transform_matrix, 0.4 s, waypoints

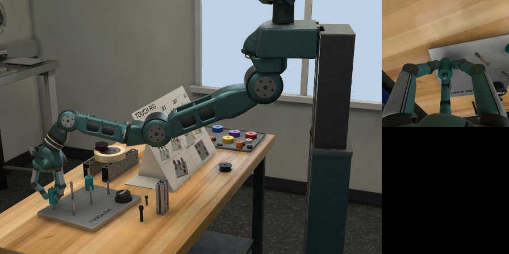R 707 135 68, 0 0 -100, -86 -50 0, 22, tips 0 -20 151, 17 10 152, -16 9 152. Base. Camera -6 1558 780, 18 -93 -31, -98 -19 -1
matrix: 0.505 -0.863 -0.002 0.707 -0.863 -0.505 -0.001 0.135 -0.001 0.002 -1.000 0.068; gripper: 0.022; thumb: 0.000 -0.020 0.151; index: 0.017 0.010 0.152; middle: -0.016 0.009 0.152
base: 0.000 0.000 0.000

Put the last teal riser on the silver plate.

matrix: 0.505 -0.863 0.002 0.707 -0.863 -0.505 0.001 0.135 0.000 -0.002 -1.000 0.046; gripper: 0.028; thumb: 0.000 -0.024 0.152; index: 0.019 0.011 0.152; middle: -0.019 0.011 0.152
